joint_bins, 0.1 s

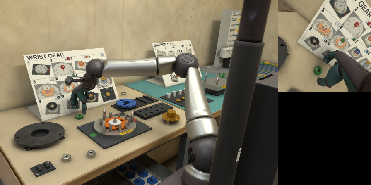R joints 34 52 81 86 -82 63 58, 639 118 894, 0 0 -100, 100 -3 0, 60, tips 15 10 125, 24 84 126, 6 84 125, -10 40 66, -21 39 60. Torso joints 499. Base. Camera -242 604 1338, 68 -65 -34, -68 -73 5

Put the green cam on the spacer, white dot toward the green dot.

127 129 126 130 126 126 130 136 128 128 128 128 128 128 128 128 128 128 128 128 128 128 128 128 128 128 128
